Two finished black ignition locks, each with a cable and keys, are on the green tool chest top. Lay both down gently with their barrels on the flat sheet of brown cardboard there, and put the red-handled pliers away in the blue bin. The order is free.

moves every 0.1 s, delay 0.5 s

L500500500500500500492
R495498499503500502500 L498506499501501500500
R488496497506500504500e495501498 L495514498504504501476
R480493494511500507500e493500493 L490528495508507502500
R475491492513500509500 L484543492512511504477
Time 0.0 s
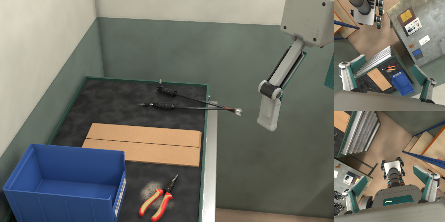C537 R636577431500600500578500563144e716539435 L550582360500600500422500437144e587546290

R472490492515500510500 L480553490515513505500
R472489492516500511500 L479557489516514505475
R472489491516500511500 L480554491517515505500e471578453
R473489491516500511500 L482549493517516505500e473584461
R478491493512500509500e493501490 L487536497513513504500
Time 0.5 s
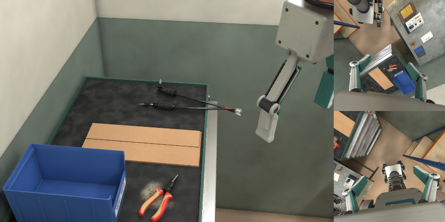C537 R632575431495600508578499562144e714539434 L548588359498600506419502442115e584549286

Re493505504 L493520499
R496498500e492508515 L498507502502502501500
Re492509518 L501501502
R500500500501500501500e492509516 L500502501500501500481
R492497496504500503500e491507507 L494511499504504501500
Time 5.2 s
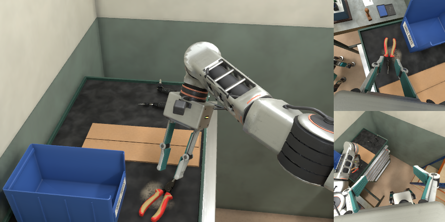C537 R610567423468582547579496561144e704542424 L502666412473589462418500558038e560606363

L499525500
L500520501
L500515500
L500511501
L500507500
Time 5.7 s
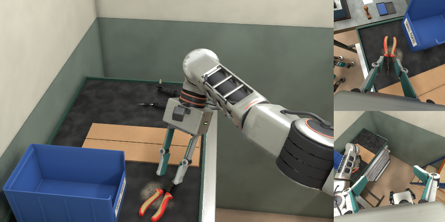C537 R610567423468582547579496561144e704542424 L502672412473589462418500558038e560608363

hold
L500501500
hold
hold
L500500500500500500462
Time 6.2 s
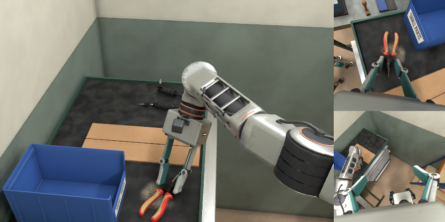C537 R610567423468582547579496561144e704542424 L502679412473588462418500558038e560613363

hold
hold
hold
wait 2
L500495500
L500486500
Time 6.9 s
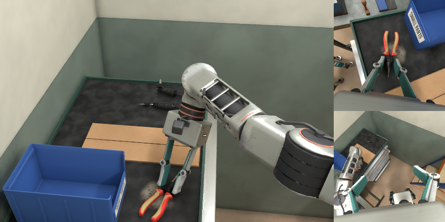C537 R610567423468582547579496561144e704542424 L502680412473589462418500558022e560614363

L500472500500502500500
L501458500499506500500
L502446499499512500500
L503441497499517500500
L501443495500520500500
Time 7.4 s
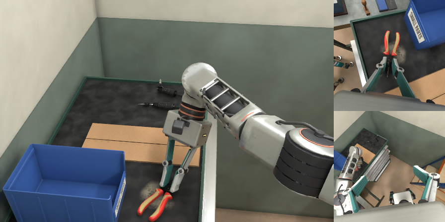C537 R610567423468582547579496561144e704542424 L502680412473589462418500558018e560613363

L498449495500522500500
L491457495500522500500
L484465493499523500500
L476472491499523500500
L468478489500523500500
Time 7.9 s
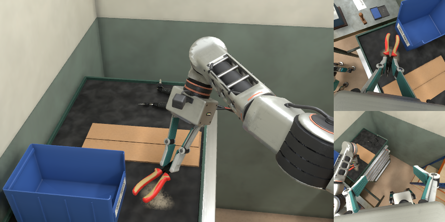C537 R610567424468582547579496561144e704542424 L502662412468588465426500568018e558602358

L460484487500522500500
L452489486500522501500
L446495484500522501500
L442500483500523501500
L441504482500522501500
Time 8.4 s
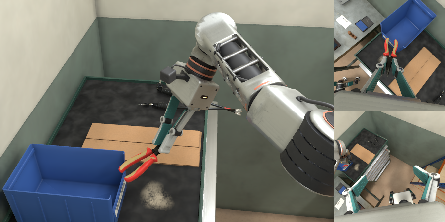C537 R610567423468582547579496561144e704542424 L496643409458588479456501590018e555591345

L444506483501521501500
L454506485501517501500
L466504489500513502500
L479501494500508502500
hold
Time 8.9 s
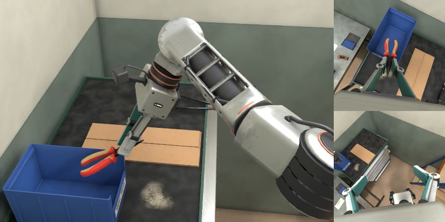C537 R610567423468582547579496561144e704542424 L475639402454589494489501599018e552593337

hold
hold
R500500500
hold
hold
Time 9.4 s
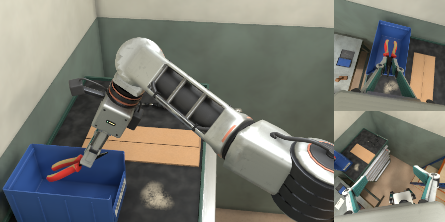C537 R610567423468582547579496561144e704542424 L458641397454589505511500599018e551598338

hold
hold
L500499500
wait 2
L499507500
L497516500
L495530499500501500500
L493540499
L494545500
L495544501
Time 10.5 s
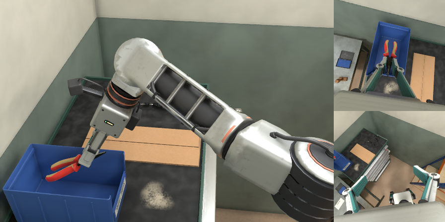C537 R610567423468582547579496561144e704542424 L458641397453588505511500599018e551598338

L498536501
L499528500
L501520499
L502517499
L503518499
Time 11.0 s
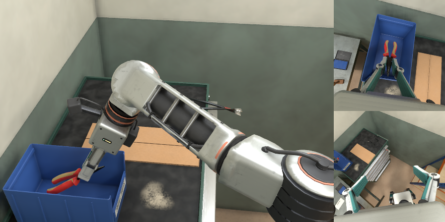C537 R610567423468582547579496561144e704542424 L456654397454588505512500599018e549605338

L503521499
L503522499
L503520499
L503517499
L502514500
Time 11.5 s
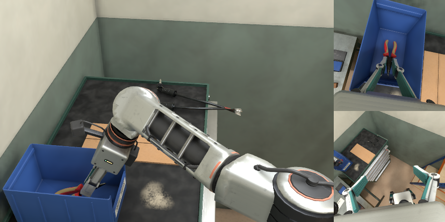C537 R610567423468582547579496561144e704542424 L455666397453588506512500599018e548611336

L501509500
L500507500
hold
L500502500500500499518
hold
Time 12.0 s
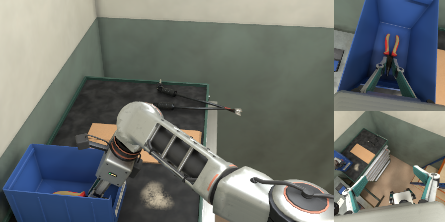C537 R610567423468582547579496561144e704542424 L457675396453588505512500599018e547614333

hold
hold
hold
hold
L500491500
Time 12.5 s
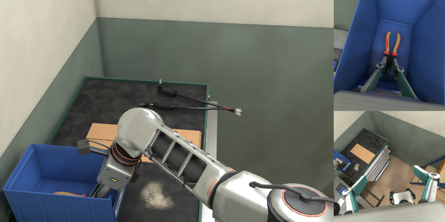C537 R610567423468582547579496561144e704542424 L457678396453588506512500599020e547616333

L500479500
L500461501
L499446501
L499435501
L500431500500500501504
L505430500500501503500
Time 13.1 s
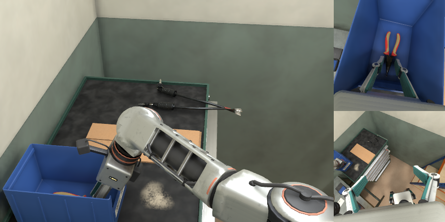C537 R610567423468582547579496561144e704542424 L457677396454589506512500599036e547616334

L511432500501502505500
L518437509502504508500
L524445521502504510500
L530457537502504510500
L533469548502504509504
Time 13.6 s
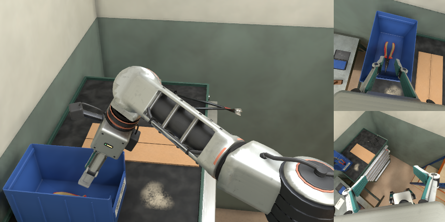C537 R610567424468582547579496561144e704542424 L457652397453588506512500599040e549605336

L535481556502504508500
L535489560502504508505
L536494561502503508500
L537497561502503508500
L537500561502504508500
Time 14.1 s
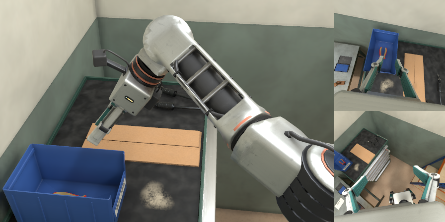C537 R610567423468582547579496561144e704542424 L466627405443581511517499598040e550593330

L535501560502504508504
L535501559502504508500
L535501559502504508500
L536500560502504508500
L536500561503503508504
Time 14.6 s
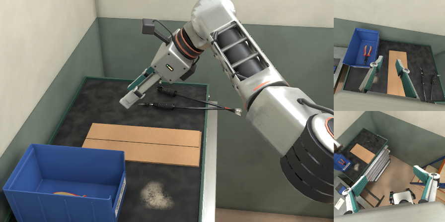C537 R610567423468582547579495561144e704542424 L481623431434573516523499597045e554590341

L535500561503503508500e533503547
L534500560502504508500e538503548
L531499556502504508500e540505546
L529499550502503507500
L522500539502503506500
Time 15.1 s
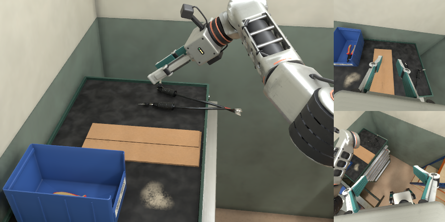C537 R610567423468582547579495561144e704542424 L496623457427565522528499596053e562591359

L515500527501502504504
L508500514
hold
L501499502501500501497
hold
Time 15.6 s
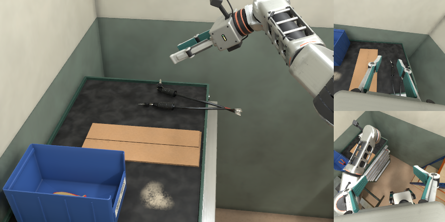C537 R610567423468582547579495561144e704541424 L510623482422556527533500595053e578593380

hold
hold
hold
R499502501 L500502500
R498506501e502504499 L500507499e498504499
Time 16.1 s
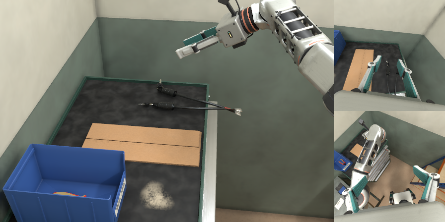C537 R610567423468582547579496561144e704541424 L513623487420553528534500594054e585596387

R498513502e503510497 L500514500e497510499
R499521501e503516497 L499523500e495518499
R499528502e503521500 L499529501499500499500e493523499
R498532502499500500500e502523503 L499535501e491525499
R498531502e501524504 L499533501e490524499
R499528502e499524504 L499531501e489523499
R499527501e499524504 L499529500499500500500e488522499
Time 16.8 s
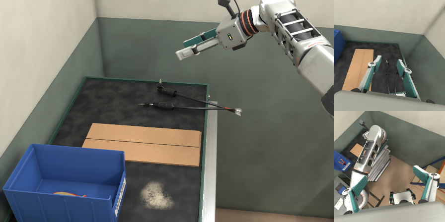C537 R610569424468582547579496561144e704543424 L513625487420553528533500594054e584597386

R499527501e498524504 L500530501e487522499
R498528502499500499500e497524505 L499530501e485522499
R499527502e497524506 L499529501e485521499
R499527501e497524506 L500528501500500499500e484520499
R499528501e497524508 L500529500e483520499
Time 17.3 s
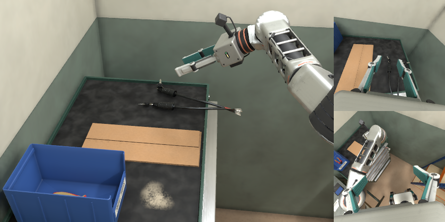C537 R609581425468582547579496561144e704552425 L513638487421554528534500594054e581608386

R499527501e497523508 L500528500e482520499
R499525501e495524510 L499527500499500500500e483519500
R500524500e491527516 L499525500e482519500
R501524499e485532523 L500523500e482519500
R501523499e481536528 L500521500500500500500e481518499
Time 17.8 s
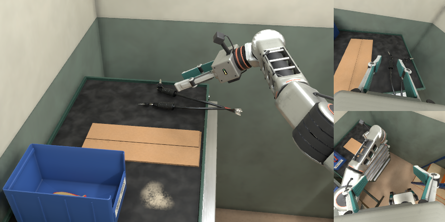C537 R608593425469583546579496561144e703563428 L513651488421554528534501594054e574617385

R502521498501500500500e478537527 L501517499501500500500e481516499
R502516498e480535521 L501510498e482514498
R501498504 L500503503500500500500e501502502
L498544507
R496505504
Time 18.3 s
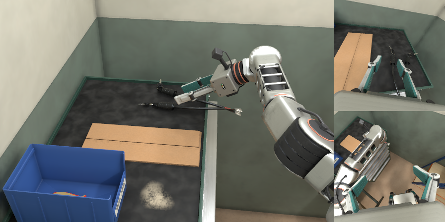C537 R608605425468583546579496561144e700574434 L513663488421555528534501594054e567626385

R494505506 L493517505
hold
R504498500 L505498501
R501495498501500501500e508491491 L500494499e502496499
R500489498e514482482 L499487499500500500500e505491498
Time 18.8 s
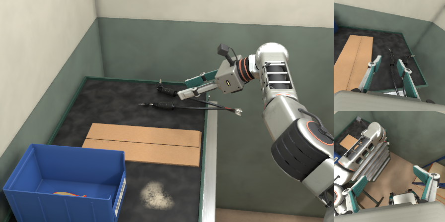C537 R610607424468583546579496561144e698579437 L515662486421554529534500594054e564627384

R502481498e517474476 L501478499e509487498
R502484498e513477481 L503484499e510492500
R498496503499500499500e506487491 L499503501499500499500
R494505507e500498499 L496515503
Re499502501
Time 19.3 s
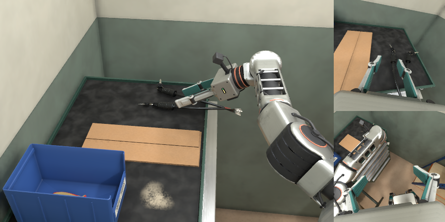C537 R609608425468583547579496561144e698579437 L513666487421554528534501594054e564628385

hold
R503497496500500501500
hold
L497506502
L492507506500501500500e502503503
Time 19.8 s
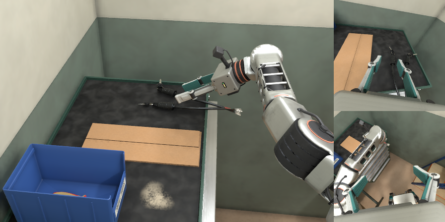C537 R608603426469583547579495561144e703571430 L513662488421555528534501594054e567626385

R501498499 L486508510501503501500e503506506
L477515517501505502500
L471525522502506502500
L472531520502505502500
L480530515e506522511
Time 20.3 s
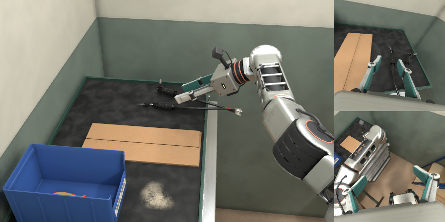C537 R608604426469583546579496561144e703571430 L513662488421555528534501594054e567626385

L490527508501502501500
L495523504
L498521501
L498514500
L500507499
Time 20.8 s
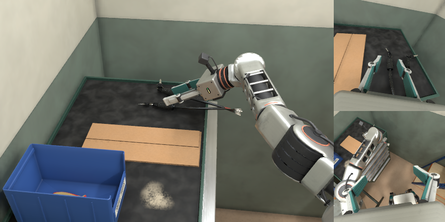C537 R608603426469583546579496561144e703571430 L503670495422553533539500592054e569634389

hold
hold
hold
hold
L500500500500500500460
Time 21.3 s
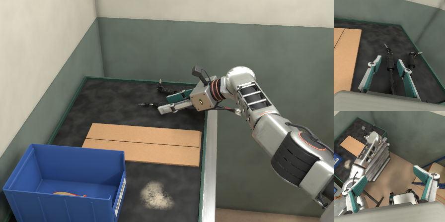C537 R608603426468583546579496561144e703571430 L500679497422552535541500591054e569639391

L500500500500500500460
L500500500500500500460
hold
L500500500500500500461
hold
